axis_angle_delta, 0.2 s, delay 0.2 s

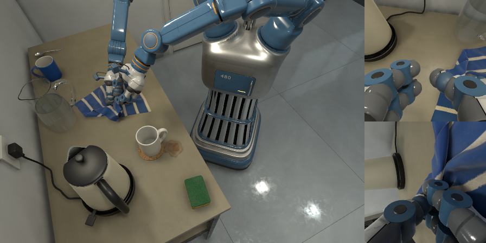R 483 -458 850, 86 20 -47, -45 -10 -88, 0, tips 0 0 113, 17 6 118, -19 6 118. L 545 -343 987, 58 -46 -67, -57 -82 7, 10, tips 0 17 116, 15 -15 117, -15 -16 117. Camera 951 52 1584, -51 -22 -83, -33 94 -4

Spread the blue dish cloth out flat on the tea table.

right thumb: 0.0 0.6 -0.5; index: -0.2 -0.6 -0.3; middle: 0.4 -0.6 -0.3
left position: -0.9 0.9 0.6; rotation: -0.39 0.69 0.61 16.3; gripper: 1.0; thumb: 0.0 0.0 0.0; index: 0.0 0.0 0.0; middle: 0.0 0.0 0.0
